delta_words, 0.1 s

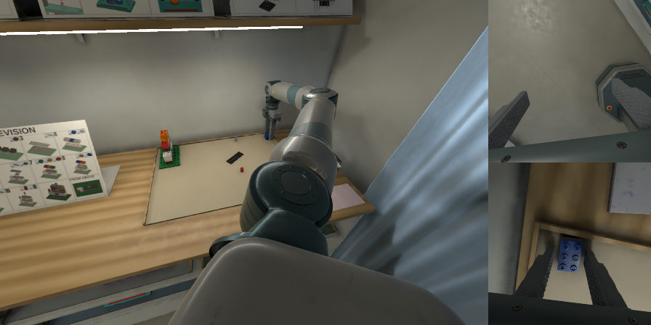R 142 552 859, 0 100 0, 32 0 -95, 46. L -569 154 -417, 0 100 0, 30 0 95, 128. Base. Head -72 41. Camera 579, 0 66 75, 100 0 0

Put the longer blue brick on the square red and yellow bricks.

R down 4 tipaway 0 L right 0 tipaway 0 B500500500
